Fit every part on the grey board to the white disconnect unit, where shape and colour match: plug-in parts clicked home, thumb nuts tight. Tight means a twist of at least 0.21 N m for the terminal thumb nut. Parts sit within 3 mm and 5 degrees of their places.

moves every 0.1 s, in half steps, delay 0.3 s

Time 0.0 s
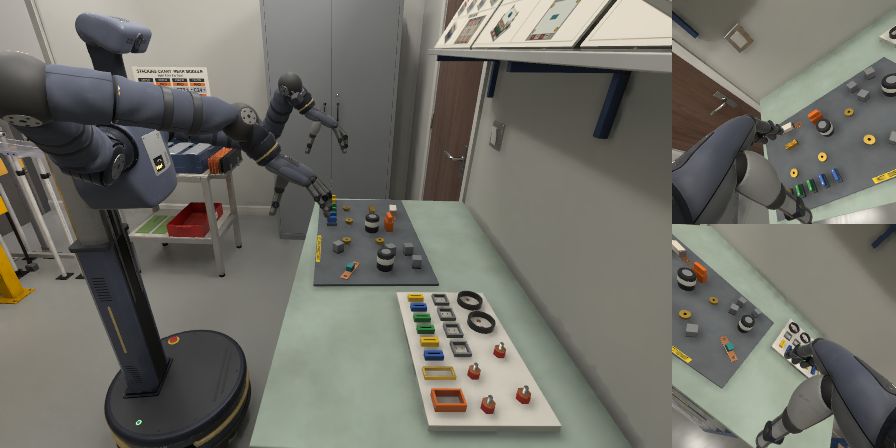C527 R480579425500600500599500510096t515488623i521606624m504606625r487607622l472604602e394511375 L492572526500600500401500490096t515512623i521394624m504394625r487393622l472396602e430576571

hold
R500494500 L500494500
R500480500e500482500 L500480500e500482500
R500464500e500464500 L498464500e500464500
R498452500e500456500 L498452500e500454500
R498450500e498456500 L498450500e502452500
R500454500e498458500 L500454500e502456500
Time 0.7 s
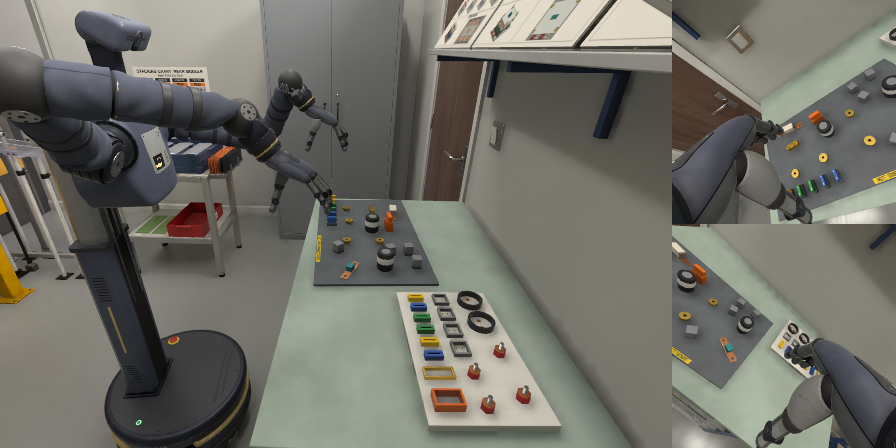C527 R481574425500600500599500510096t515488623i521606624m504606625r487607622l472604602e394507375 L492567526500600500401500490096t515512623i521394624m504394625r487393622l472396602e430572571

R500466500e500462500 L500466500e498464500
R500480500e504468499 L500480500e496476503
hold
hold
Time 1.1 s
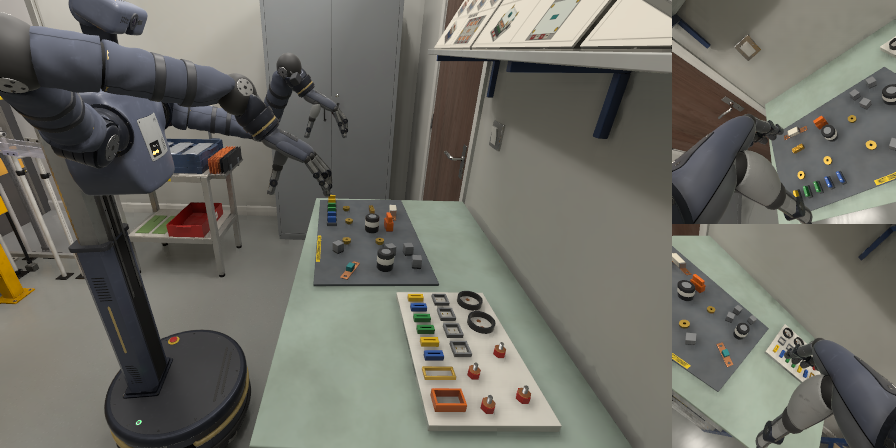C527 R480565425500600500599500510096t515488623i521606624m504606625r487607622l472604602e393500375 L492558526500600500401500490096t515512623i521394624m504394625r487393622l472396602e430564571

hold
hold
L500498500
B503500500
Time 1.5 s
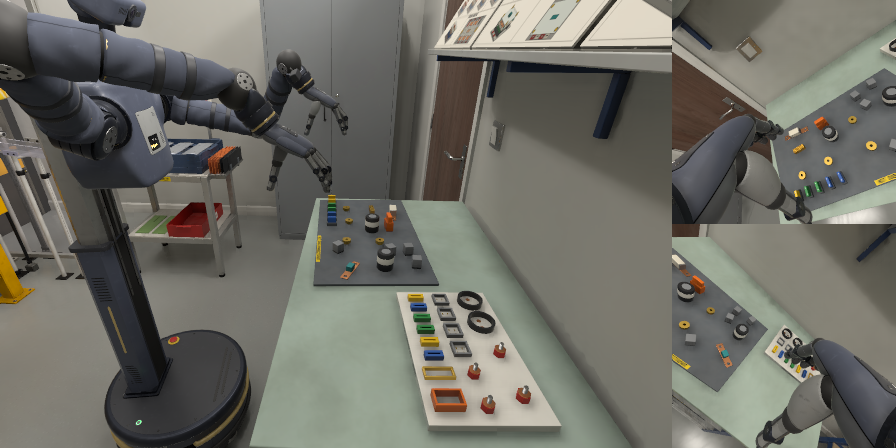C527 R480564425500600500599500510096t515488623i521606624m504606625r487607622l472604602e394496375 L492557526500600500401500490096t515512623i521394624m504394625r487393622l472396602e430561571

B512500501
B525500502
B537500502
B547500503
B555500503
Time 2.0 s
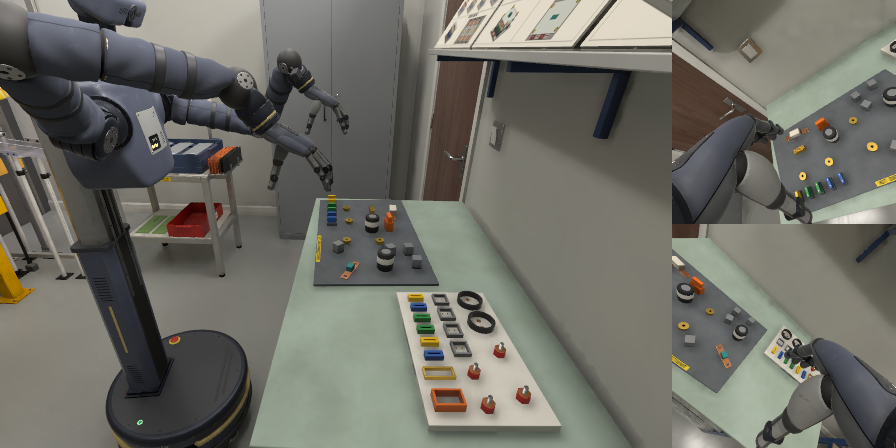C527 R483563426501600500599499510096t515488623i521606624m504606625r487607622l472604602e400496375 L494556527500600500401500490096t515512623i521394624m504394625r487393622l472396602e435561572

B559500504
B560500504
B557500504
B552500503
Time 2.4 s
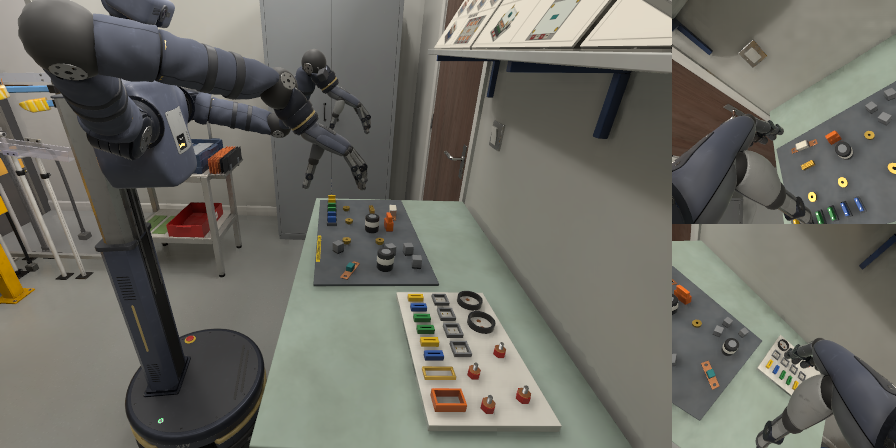C527 R503564429500600500599500511096t515488623i521606624m504606625r487607622l472604602e417496377 L514557530500600500401500489096t515512623i521394624m504394625r487393622l472396602e451561574

B543500503
B533500503
B521500501
hold
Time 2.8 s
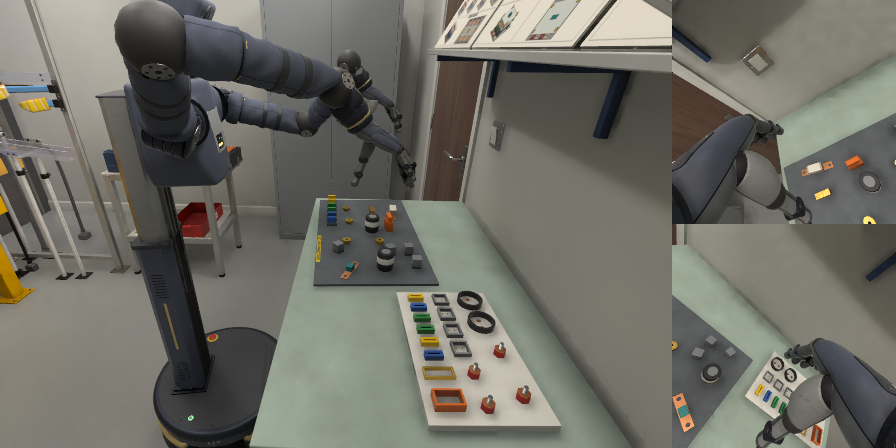C527 R529564433500600500599500512096t515488623i521606624m504606625r487607622l472604602e443496381 L539557534500600500401500488096t515512623i521394624m504394625r487393622l472396602e475561578

hold
B500500500
Rm500498500
Ri498500500m500481499r500489501l500498501
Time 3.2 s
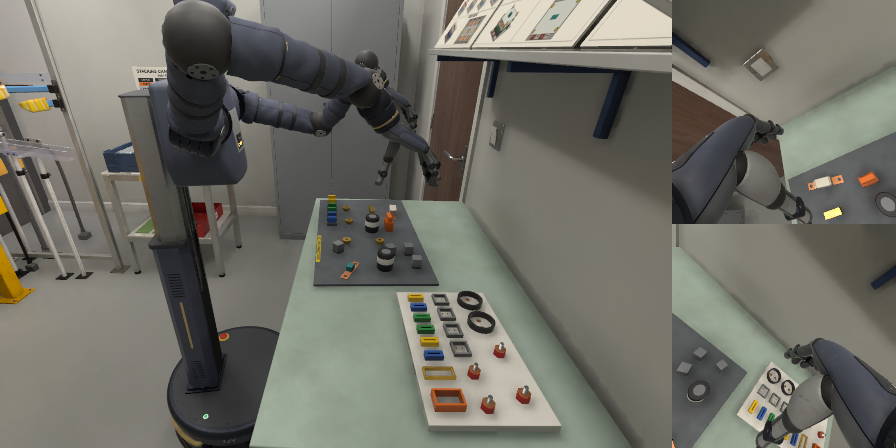C527 R540564435499600500599501513096t515488623i521606624m504606625r487607622l472604602e453496382 L549557536499600500401499487096t515512623i521394624m504394625r487393622l472396602e484561579

Ri496500500m500456485r500458494l502476507
Ri495500500m502445462r502437467l506446496
Rm502459456r503449447l507439468
Ri498500500m502482469r502476456l505461455
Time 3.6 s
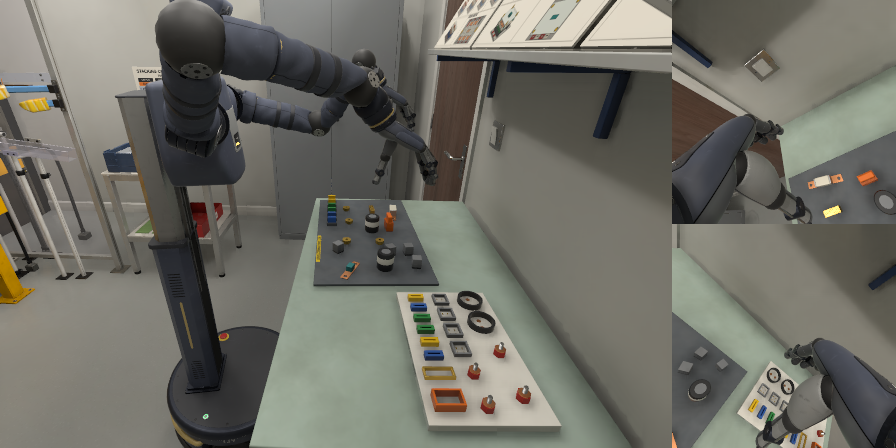C527 R539564435500600500599500513096t515488623i520606624m504594625r487600622l472602603e453496382 L548557536500600500401500487096t515512623i521394624m504394625r487393622l472396602e484561579

Rl501489465
Rm500499494r500500496l500501484
Rm500500495r500500498l500501494
Rr500501496l501500497e502516491
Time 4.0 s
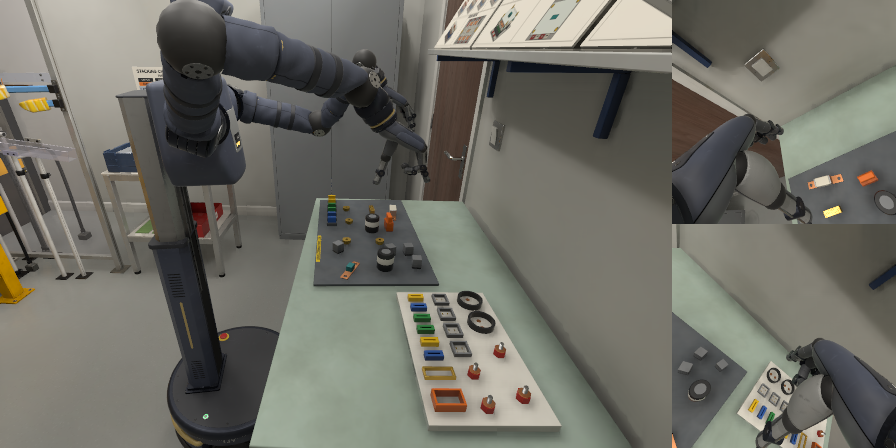C527 R538563435500600500599500513071t515488623i516604624m506544582r490540574l479538577e453496382 L547556536500600500401500487096t515512623i521394624m504394625r487393622l472396602e484561579

Re508540480
Rr500500498e509554474
Rr500500499e509556476
Re510552480
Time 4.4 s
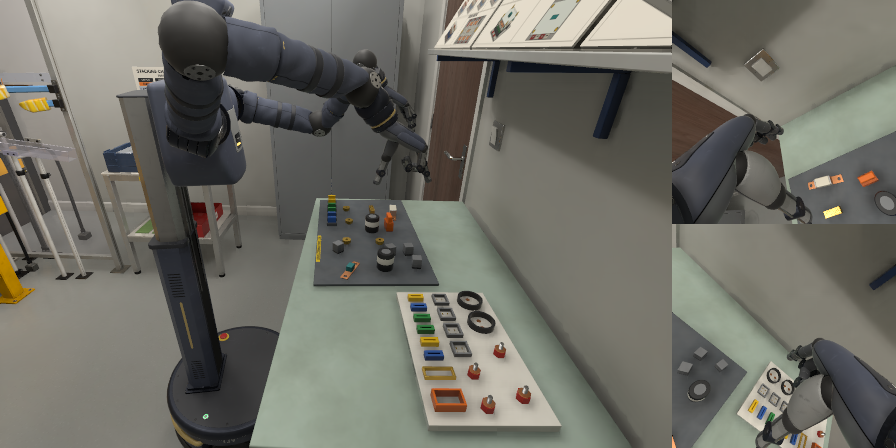C527 R538564435500600500599500513072t515488623i516605624m506544574r490540568l479539560e454500380 L548557536500600500401500487096t515512623i521394624m504394625r487393622l472396602e484561579

R500500502e511550484
Re510546488
Re508542490
Re509538492
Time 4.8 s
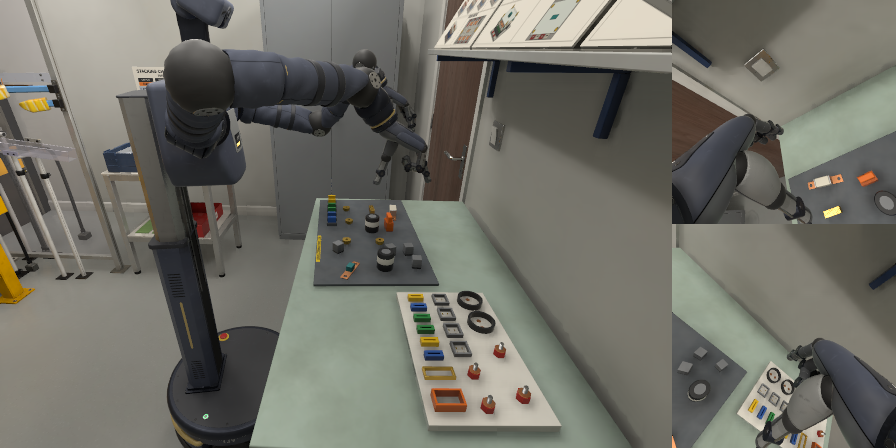C527 R539564435500600500599500512072t515488623i516606624m506544574r490540566l479539560e455509376 L548556536500600500401500487096t515512623i521394624m504394625r487393622l472396602e484561579

Re509536494
Re507534495
Re507532496
Re508530498
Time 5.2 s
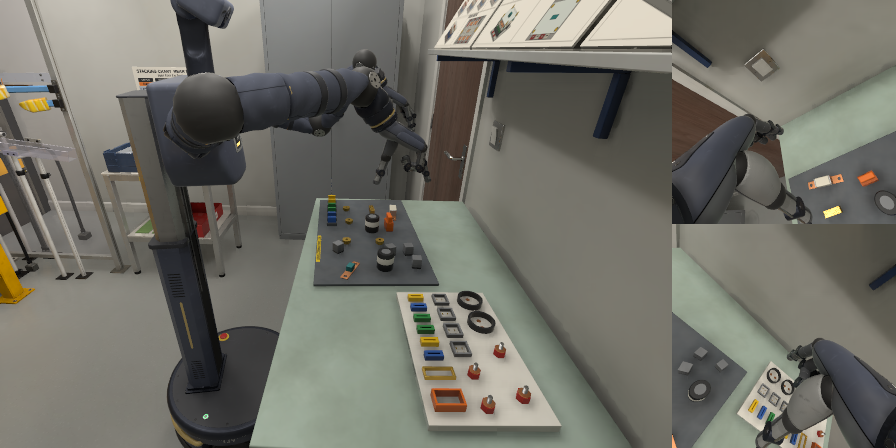C527 R538564435500600500599500513072t515488623i516606624m506544574r490540566l479539560e457518374 L548556536500600500401500487096t515512623i521394624m504394625r487393622l472396602e484561579

Re506522499
hold
hold
hold
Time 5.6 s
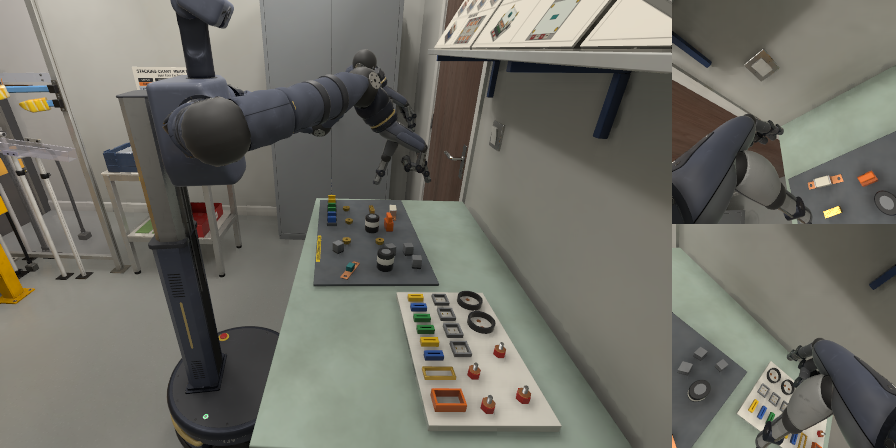C527 R539564435500600500599500513072t515488623i516606624m506544574r490540566l479539560e459526373 L548557536500600500401500487096t515512623i521394624m504394625r487393622l472396602e484561579

R500500498
R498500492498502500500
R494502481496504501500
R492506469496504501500
R488510458494506499500
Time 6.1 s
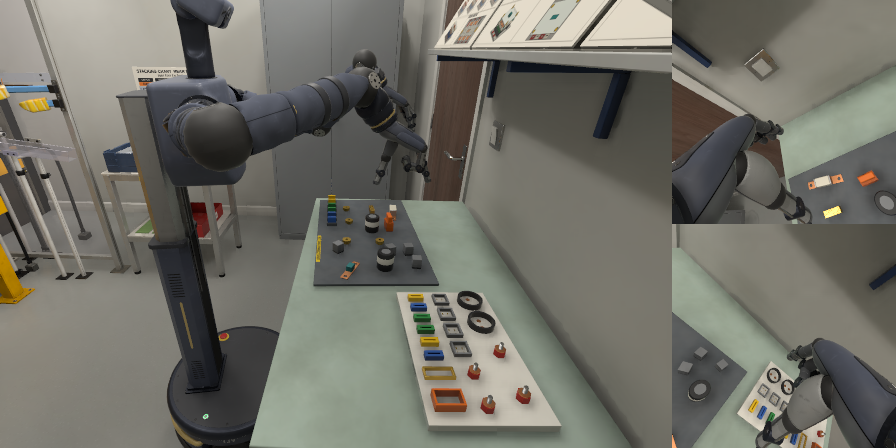C527 R538564435500600500599500513072t515488623i516606624m506544574r490540566l479539560e459527373 L548556536500600500401500487096t515512623i521394624m504394625r487393622l472396602e484561579

R484512448492508500500e469504486
R478516441490510502500e462504483
R473520438491510504500e460512483
R469528435491510504500e454518483
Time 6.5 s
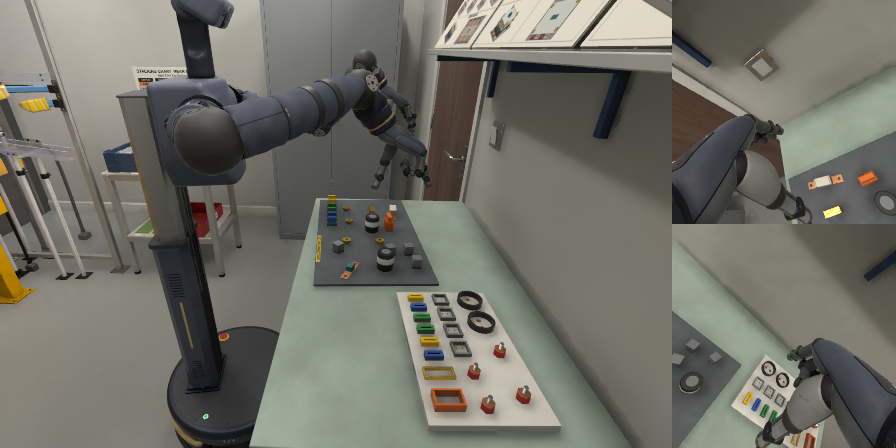C527 R537565428500600497600500509072t515488623i516606624m506544574r490540566l479539560e456528371 L548557536500600500401500487096t515512623i521394624m504394625r487393622l472396602e484561579

R465534436493512504500e450524483
R460540441495510505500e450534485
R457548447497508507500
R455554460498508509500e453548491
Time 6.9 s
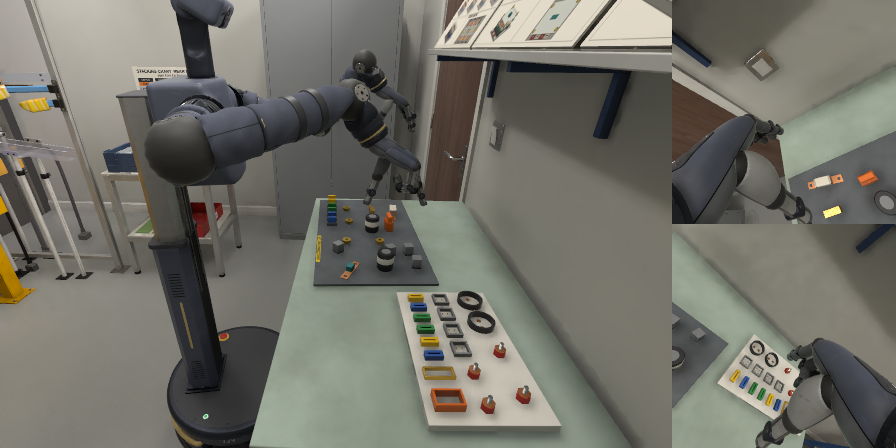C527 R531570414497599490600503501072t515488623i516606624m506544574r490540566l479539560e446531367 L548557536500600500401500487096t515512623i521394624m504394625r487393622l472396602e484561579

R455560478500504510500e462560495 Le500502500
R457566498504500509500e467572500
R461574520508496509500e475586507
R465572540510492510500e488584513
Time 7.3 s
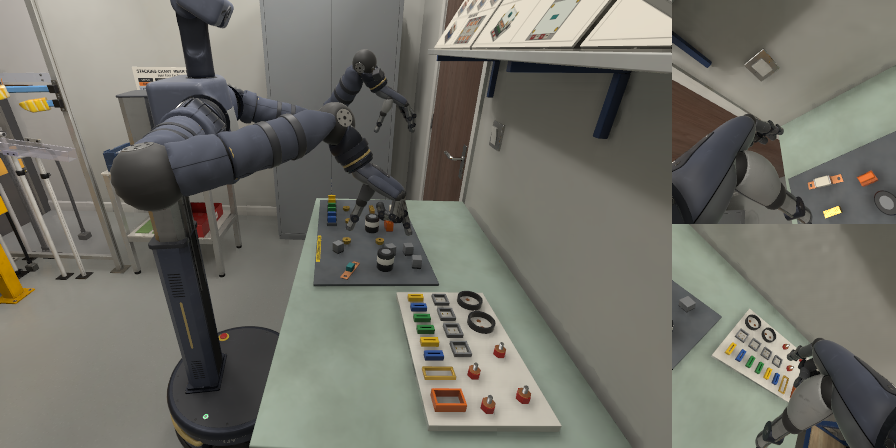C527 R522580403492599488600507494072t515488623i516606624m506544574r490540566l479539560e435540364 L548557536500600500401500487096t515512623i521394624m504394625r487393622l472396602e484561579

R472564556510488508500e500582518
R478558576511482506500e507584525
R486548593511478502500e521582533
R490538604510474500500e532578539
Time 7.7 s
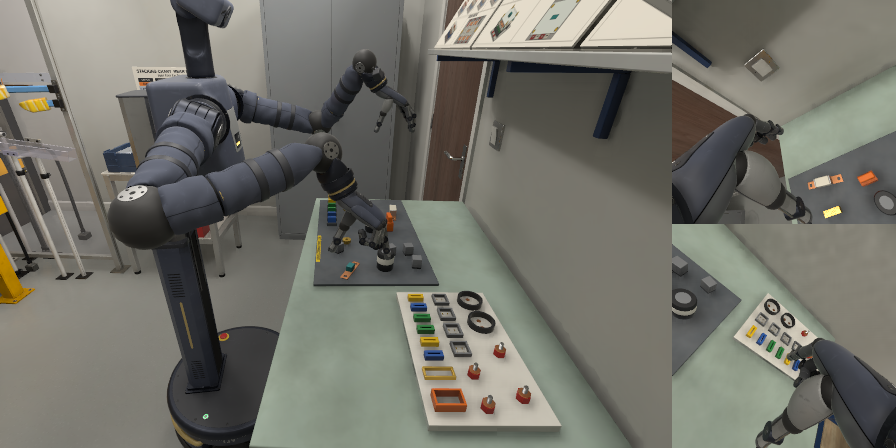C527 R513595406486599493599514497072t515488623i515606624m506544574r490540566l479539560e430557366 L548556536500600500401500487096t515512623i521394624m504394625r487393622l472396602e484561579

R492526612512472500500e539570543
R492514616510470498500e546562546
R490504616509468494500e550554547
R490496612507468493500e552544547
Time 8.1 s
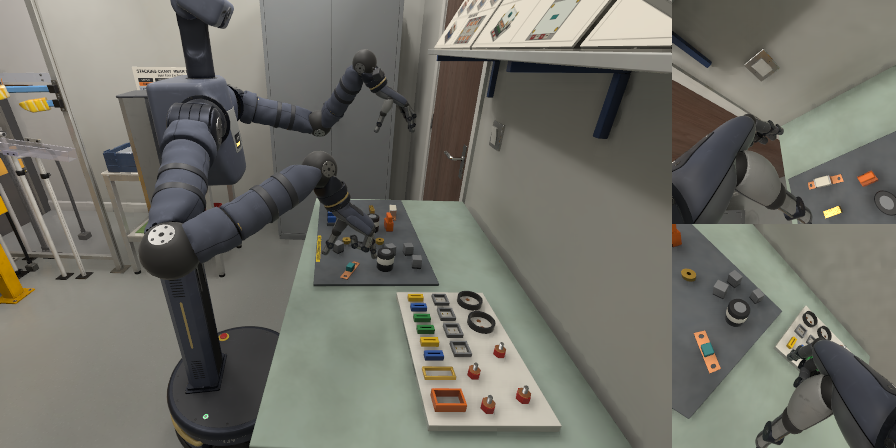C527 R509606426484599498598516515072t515488623i515606624m506544574r490540566l479539560e434575372 L548556536500600500401500487096t515512623i521394624m504394625r487393622l472396602e484561579

R488488606506470491500e552534547
R486484596504472489500e550526545
R484482585502472489500e547520542
R484482574502474491500e544514538
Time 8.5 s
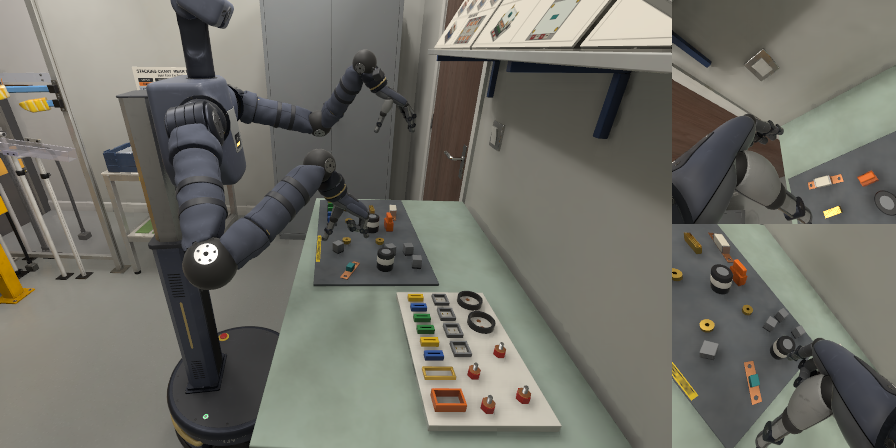C527 R507607454488599500591511541072t515488623i515606624m506544574r490540566l479539560e449588386 L548556536500600500401500487096t515512623i521394624m504394625r487393622l472396602e484561579

R486484562502480491500e537508531
R487484549500484492500e530504527
R489488537501486494500e522502520
R493492526502490498500
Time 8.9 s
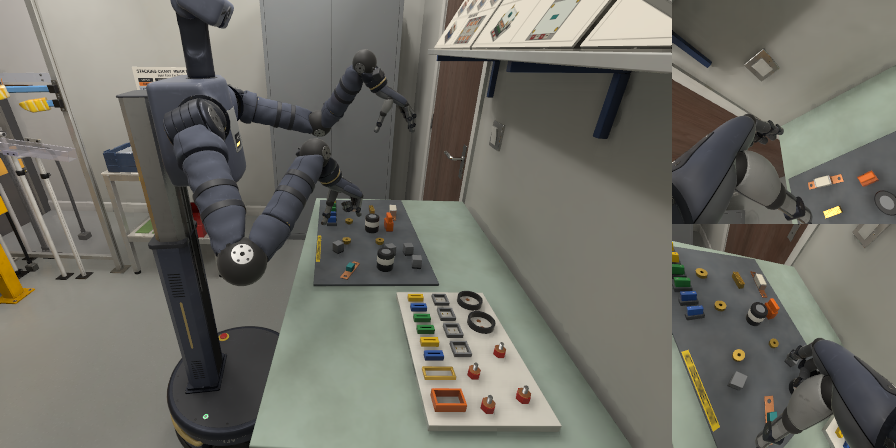C527 R504603472496600500581504558072t515488623i515606624m506544574r490540566l479539560e459592394 L548557536500600500401500487096t515512623i521394624m504394625r487393622l472396602e484561579

R496496513
R498498502500498500500
hold
R500500500
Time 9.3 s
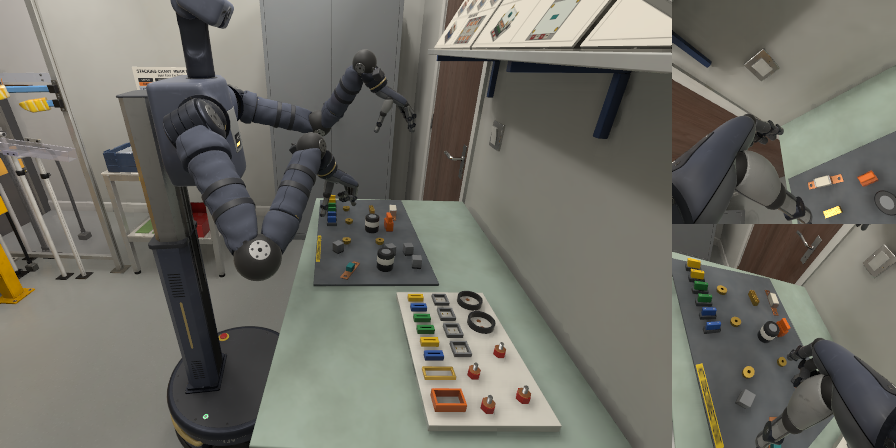C527 R503601480500600500576500565072t515488623i515606624m506544574r490540566l479539560e462592397 L548557536500600500401500487096t515512623i521394624m504394625r487393622l472396602e484561579

hold
R500508500t500505501i500495501
R500532500t500512501i500489501
R500560500t500512501i500488501
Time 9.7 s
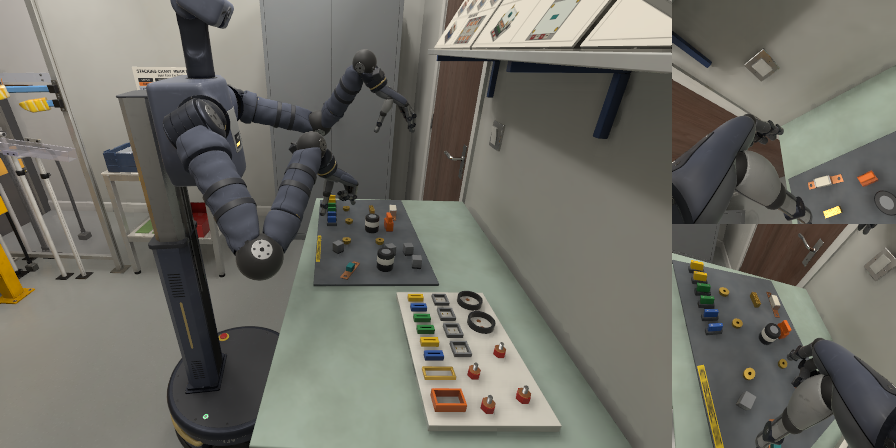C527 R503601480500600500575500566072t515488623i515606624m506544574r490540566l479539560e462592398 L548556536500600500401500487096t515512623i521394624m504394625r487393622l472396602e484561579

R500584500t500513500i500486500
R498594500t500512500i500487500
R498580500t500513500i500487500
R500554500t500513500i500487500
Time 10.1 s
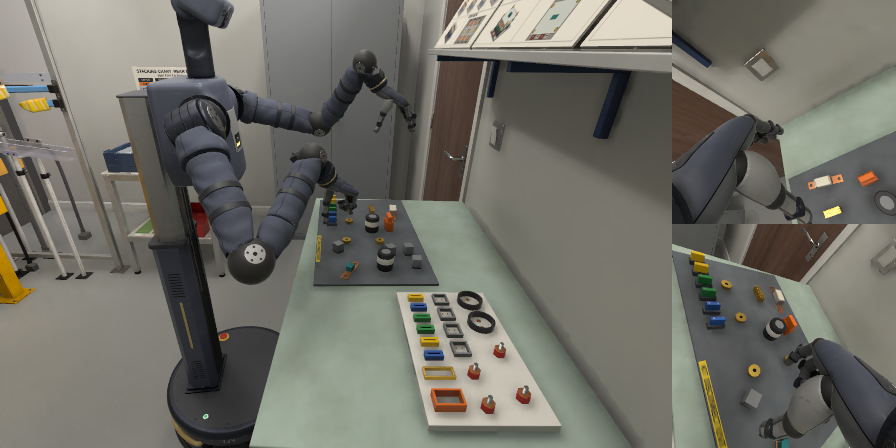C527 R503610480499600500575501566054t515500624i516593625m506544574r490540566l479539560e458594397 L548556536500600500401500487096t515512623i521394624m504394625r487393622l472396602e484561579

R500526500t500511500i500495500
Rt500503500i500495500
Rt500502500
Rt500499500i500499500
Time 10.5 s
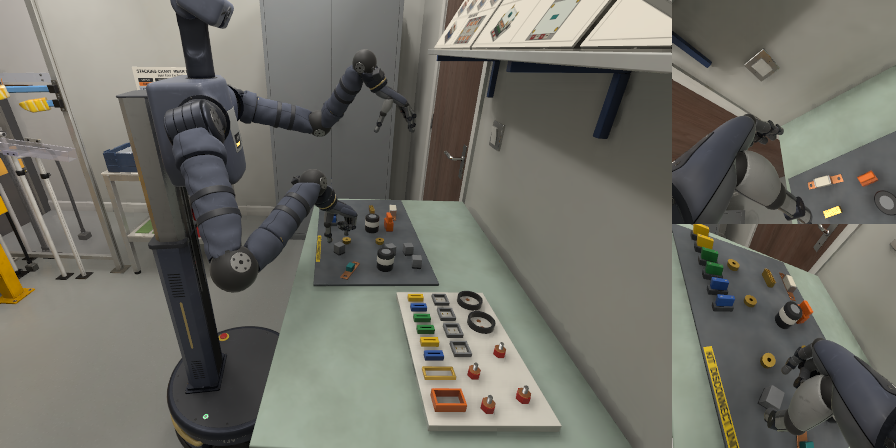C527 R503626480499600500575501566028t515517624i516576625m506544574r490540566l479539560e449598395 L548556536500600500401500487096t515512623i521394624m504394625r487393622l472396602e484561579

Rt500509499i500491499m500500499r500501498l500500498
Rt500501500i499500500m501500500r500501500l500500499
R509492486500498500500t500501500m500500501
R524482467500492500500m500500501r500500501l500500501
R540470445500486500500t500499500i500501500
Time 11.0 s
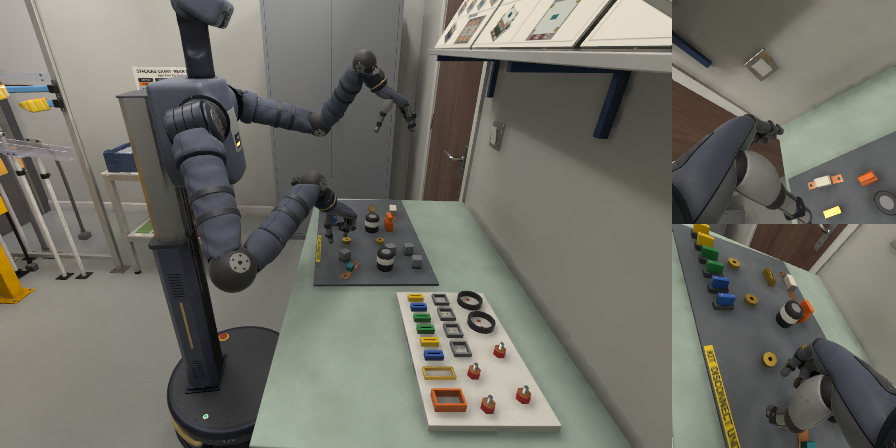C527 R503626480500600500575500566024t515519624i516573625m506544574r490540566l479539560e449598395 L548556536500600500401500487096t515512623i521394624m504394625r487393622l472396602e484561579

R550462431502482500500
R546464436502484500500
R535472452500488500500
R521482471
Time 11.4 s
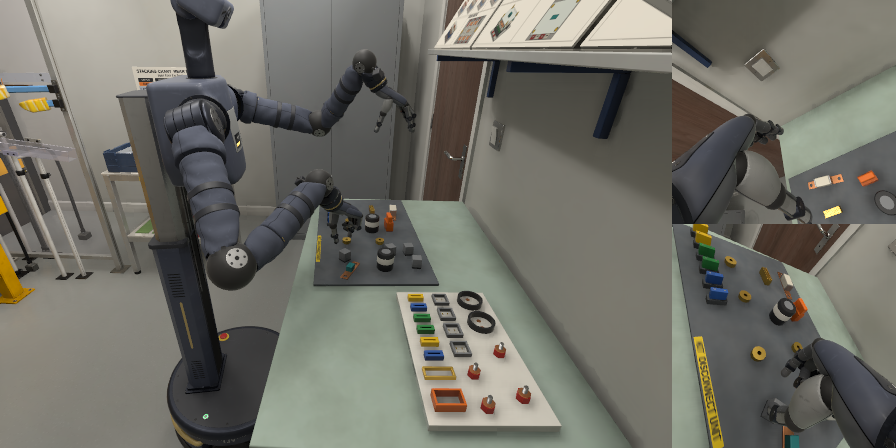C527 R507622473500600500571501570023t515520624i515574625m506544575r490541566l478539560e451592389 L548556536500600500401500487096t515512623i521394624m504394625r487393622l472396602e484561579

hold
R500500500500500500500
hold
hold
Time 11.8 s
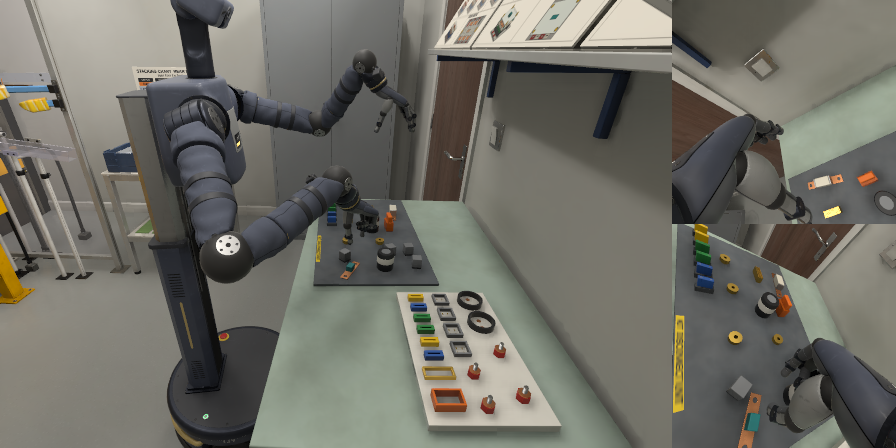C527 R516615462500600500565500576024t515520624i515574625m506544575r490541566l478539560e452582382 L548556536500600500401500487096t515512623i521394624m504394625r487393622l472396602e484561579

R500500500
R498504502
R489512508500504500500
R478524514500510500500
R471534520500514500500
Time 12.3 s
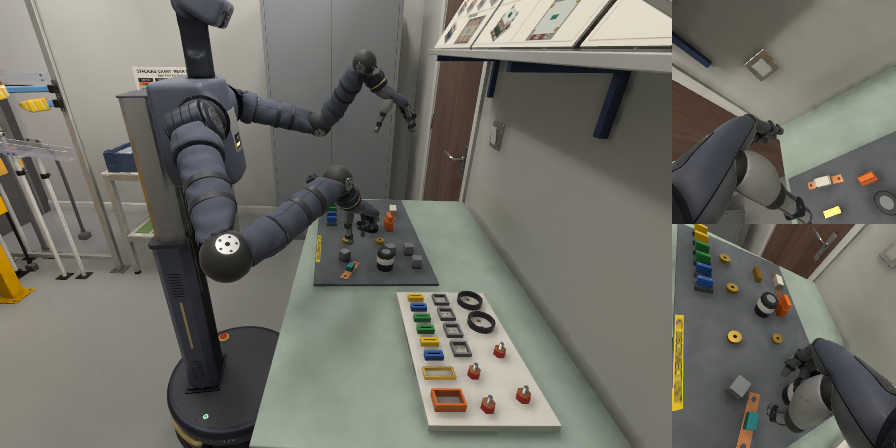C527 R515616462500600500565500576024t515520624i515574625m506544575r490541566l478539560e452582382 L548556536500600500401500487096t515512623i521394624m504394625r487393622l472396602e484561579

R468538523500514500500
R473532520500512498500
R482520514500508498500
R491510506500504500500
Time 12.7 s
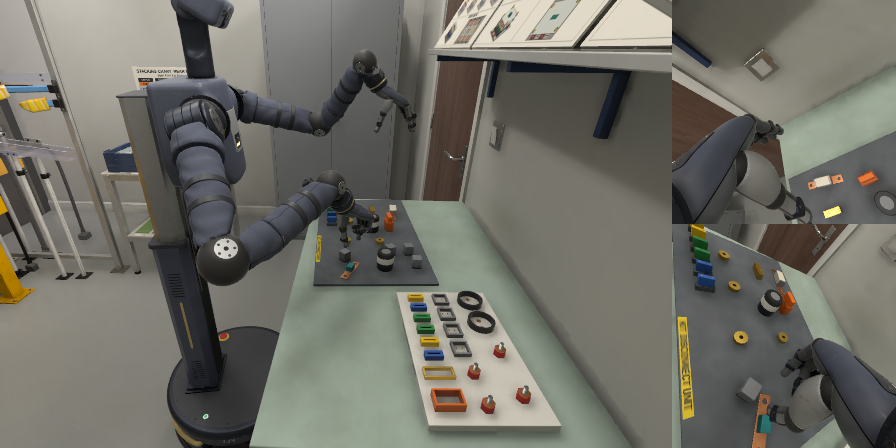C527 R512621465500600500569500572024t515520624i515574625m506544575r490541566l478539560e449585383 L548556536500600500401500487096t515512623i521394624m504394625r487393622l472396602e484561579

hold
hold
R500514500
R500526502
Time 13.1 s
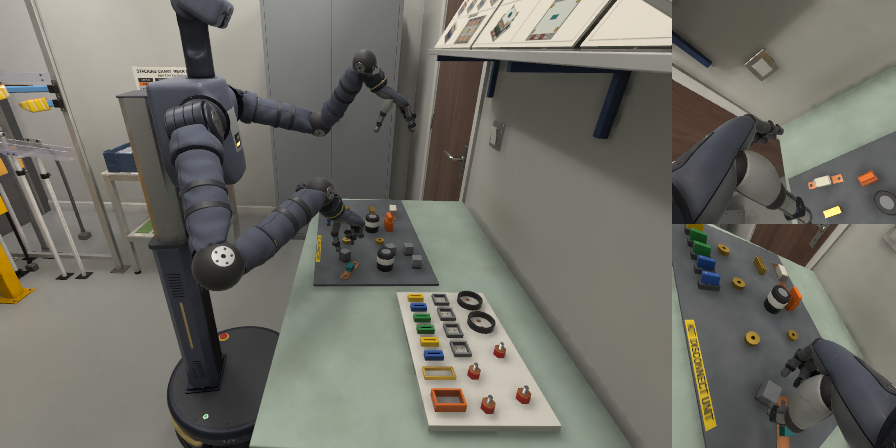C527 R507626468500600500574500567024t515520624i515574625m506544575r490541566l478539560e446589385 L548556536500600500401500487096t515512623i521394624m504394625r487393622l472396602e484561579

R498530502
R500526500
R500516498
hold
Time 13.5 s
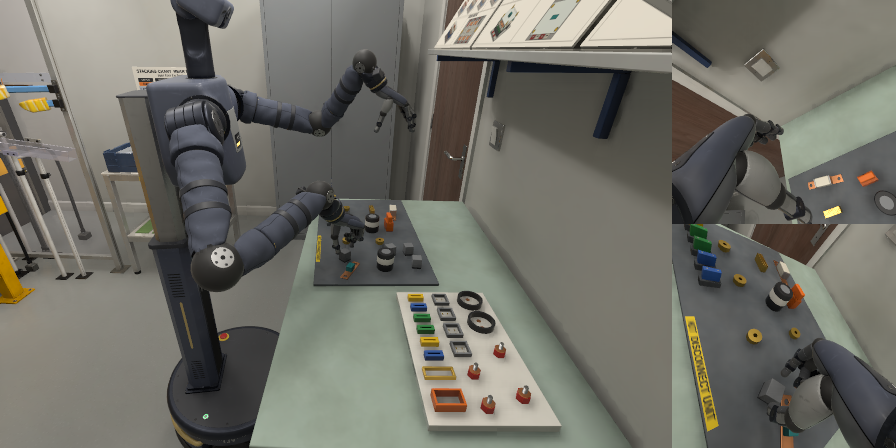C527 R507628468500600500574500567024t515520624i515574625m506544575r490541566l478539560e445590386 L548556536500600500401500487096t515512623i521394624m504394625r487393622l472396602e484561579

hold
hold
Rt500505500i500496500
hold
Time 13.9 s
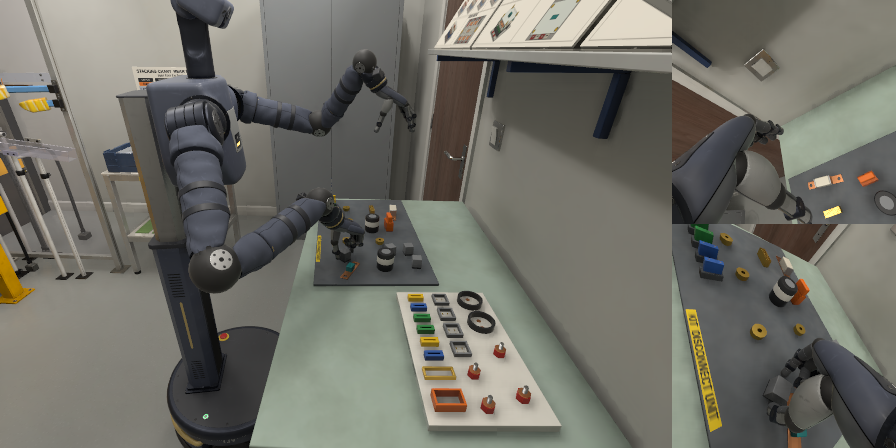C527 R507632468500600500574500567024t515520624i515574625m506544575r490541566l478539560e444591386 L548556536500600500401500487096t515512623i521394624m504394625r487393622l472396602e484561579

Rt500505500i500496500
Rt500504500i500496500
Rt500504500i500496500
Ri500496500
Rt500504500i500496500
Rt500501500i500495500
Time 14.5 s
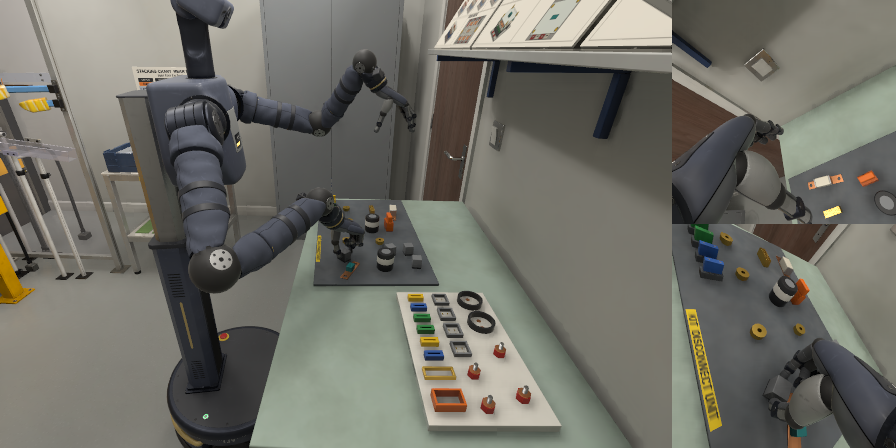C527 R507632468500600500574500567015t515526624i515569625m506544574r490541566l478539560e444591386 L548556536500600500401500487096t515512623i521394624m504394625r487393622l472396602e484561579

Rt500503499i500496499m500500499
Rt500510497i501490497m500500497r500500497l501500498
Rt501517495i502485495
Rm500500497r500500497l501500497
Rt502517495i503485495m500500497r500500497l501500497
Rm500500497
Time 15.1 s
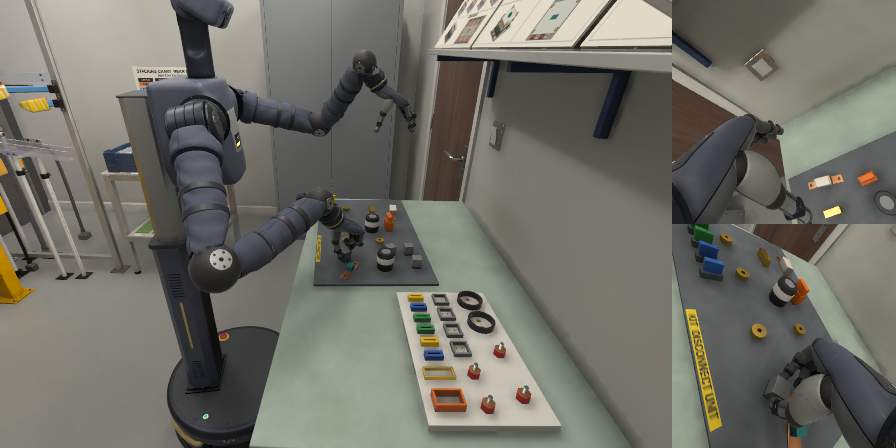C527 R507632468500600500574500567011t515528624i515565625m506544573r490541566l479539559e444591386 L548556536500600500401500487096t515512623i521394624m504394625r487393622l472396602e484561579

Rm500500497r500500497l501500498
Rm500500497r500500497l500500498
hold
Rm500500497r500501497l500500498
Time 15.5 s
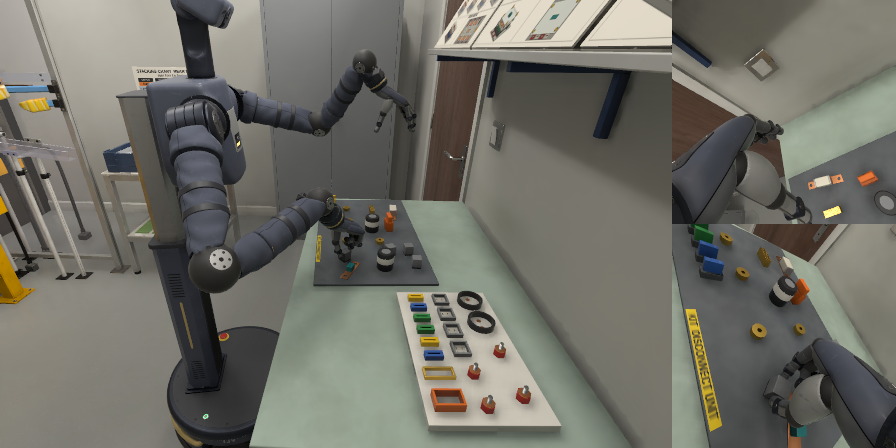C527 R507632468500600500574500567010t515529624i516565625m506544569r490540562l479539556e444591386 L548556536500600500401500487096t515512623i521394624m504394625r487393622l472396602e484561579

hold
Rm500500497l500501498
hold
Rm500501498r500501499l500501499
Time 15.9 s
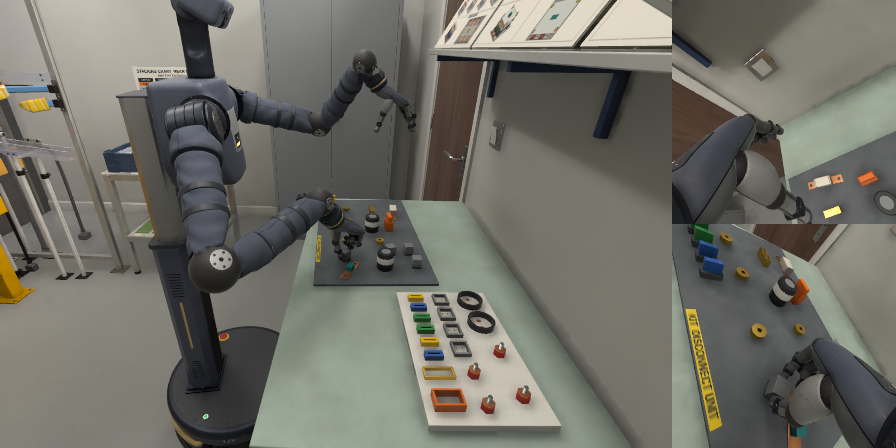C527 R507632468500600500574500567010t515529624i516565625m506544566r490541558l479539553e444591386 L548556536500600500401500487096t515512623i521394624m504394625r487393622l472396602e484561579

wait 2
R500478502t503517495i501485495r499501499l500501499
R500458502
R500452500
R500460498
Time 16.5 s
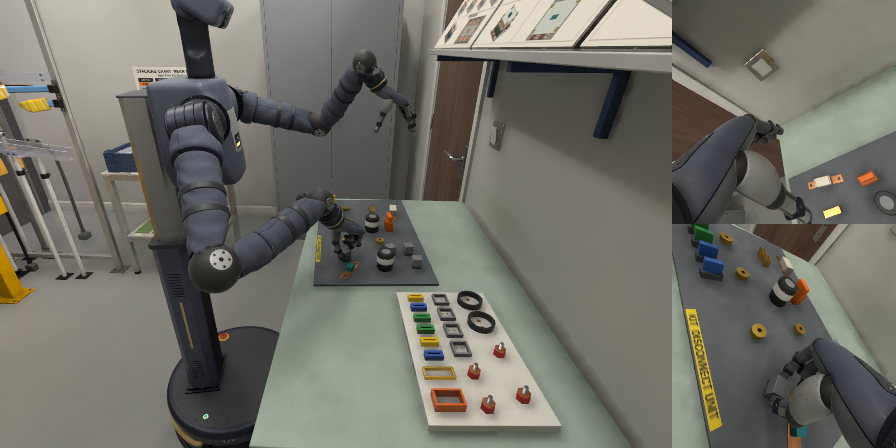C527 R507632468500600500574500567010t515529624i516565625m506545563r490542557l478540551e444591386 L548556536500600500401500487096t515512623i521394624m504394625r487393622l472396602e484561579

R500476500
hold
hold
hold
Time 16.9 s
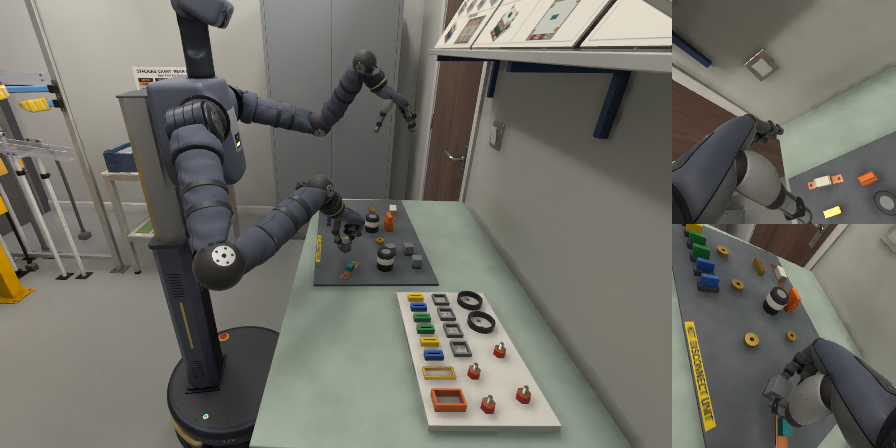C527 R507623468500600500574500567010t516529624i515565625m506545563r490543556l478541551e447589385 L548556536500600500401500487096t515512623i521394624m504394625r487393622l472396602e484561579

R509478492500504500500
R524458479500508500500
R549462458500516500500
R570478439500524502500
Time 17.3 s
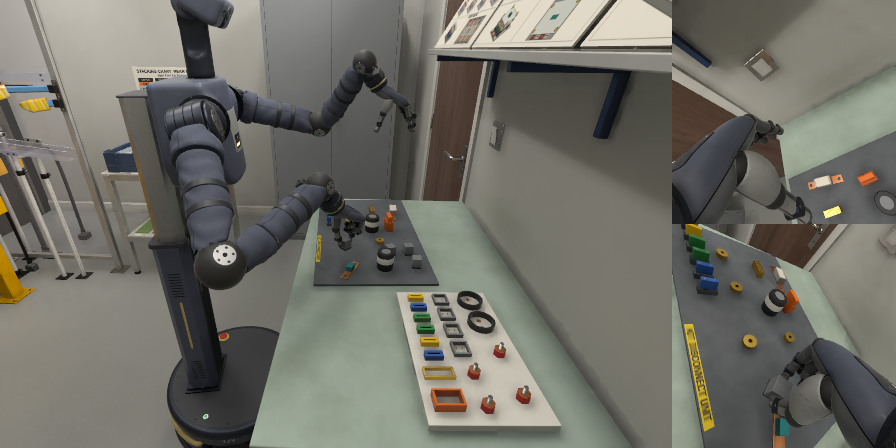C527 R508621467500600500575500566010t516529624i515565625m506545563r490543556l478541551e448588385 L548556536500600500401500487096t515512623i521394624m504394625r487393622l472396602e484561579

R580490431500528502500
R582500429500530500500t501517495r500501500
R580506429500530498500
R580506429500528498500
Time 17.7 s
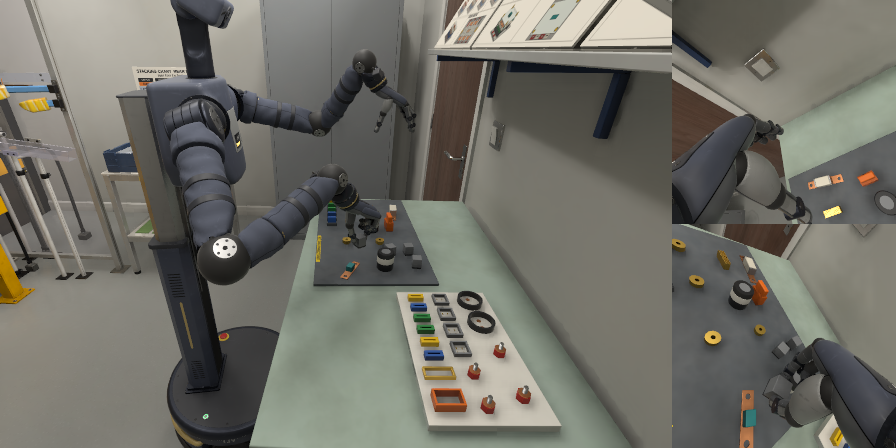C527 R520615458499600500583500556010t516529624i515565625m506545563r490543556l478541551e450584383 L548556536500600500401500487096t515512623i521394624m504394625r487393622l472396602e484561579

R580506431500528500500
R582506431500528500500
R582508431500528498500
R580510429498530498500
